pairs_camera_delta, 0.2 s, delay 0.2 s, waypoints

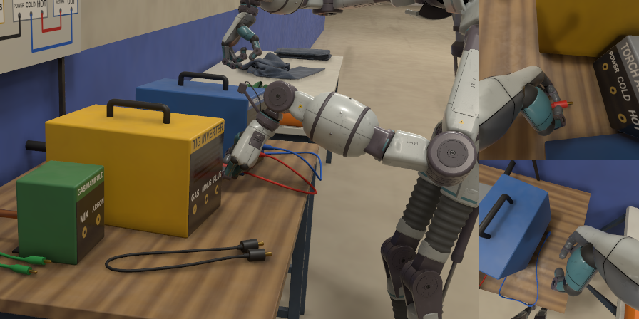R 25 -305 2205, 40 90 -19, -83 44 34, 14, tips 24 34 133, 26 82 135, 9 54 93. L -43 26 1844, -52 49 69, 15 -75 65, 2, tips 24 -41 133, 27 -71 135, 9 -55 79. Base. Camera 1382, 5 -96 -27

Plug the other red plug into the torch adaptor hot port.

R: position x=+0 y=+0 z=+1 rotation rx=-0.1 ry=+0.0 rz=+0.0 | L: position x=-28 y=-16 z=+5 rotation rx=+8.8 ry=+3.6 rz=-1.9 grip=-2 thumb thumb_x=+3 thumb_y=-20 thumb_z=-10 index index_x=+4 index_y=+19 index_z=-11 middle middle_x=+0 middle_y=+0 middle_z=+0 | base forward=+0 left=+0 turn_left=+0.0
